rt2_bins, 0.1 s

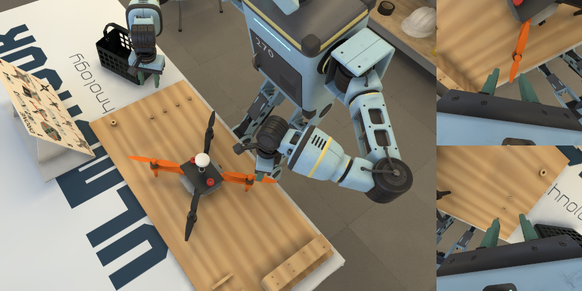R 468 -229 962, 0 1 -100, 70 -71 0, 42. L 364 265 952, 0 0 -100, -71 -71 0, 42. Base. Camera 858 602 1946, -37 -41 -83, -80 59 7

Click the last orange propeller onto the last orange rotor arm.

0 128 128 128 128 128 128 157 128 135 134 128 128 128 157 128 128 128
